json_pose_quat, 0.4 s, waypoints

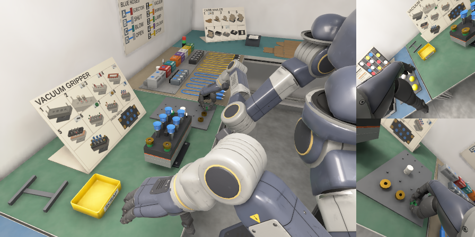R 448 -340 826, 0 0 -100, 100 7 0, 4, tips 15 34 124, 24 52 125, 6 55 125, -10 41 60, -21 40 55. L 335 356 999, 0 0 -100, -100 0 0, 96, tips 15 12 123, 21 -106 124, 4 -106 125, -13 -107 122, -28 -104 102. Base. Camera 210 572 1411, 32 -75 -57, -92 -40 0
{"right": {"position": [0.448, -0.340, 0.826], "rotation": [0.000, -0.682, -0.732, 0.000], "gripper": 0.004, "thumb": [0.015, 0.034, 0.124], "index": [0.024, 0.052, 0.125], "middle": [0.006, 0.055, 0.125], "ring": [-0.010, 0.041, 0.060], "little": [-0.021, 0.040, 0.055]}, "left": {"position": [0.335, 0.356, 0.999], "rotation": [0.002, 0.707, -0.707, 0.000], "gripper": 0.096, "thumb": [0.015, 0.012, 0.123], "index": [0.021, -0.106, 0.124], "middle": [0.004, -0.106, 0.125], "ring": [-0.013, -0.107, 0.122], "little": [-0.028, -0.104, 0.102]}, "base": [0.000, 0.000, 0.000]}

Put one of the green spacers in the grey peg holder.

{"right": {"position": [0.448, -0.340, 0.824], "rotation": [-0.001, -0.685, -0.729, -0.001], "gripper": 0.000, "thumb": [0.015, 0.037, 0.124], "index": [0.024, 0.051, 0.125], "middle": [0.006, 0.054, 0.124]}, "left": {"position": [0.335, 0.356, 1.000], "rotation": [0.001, 0.707, -0.707, 0.000]}}
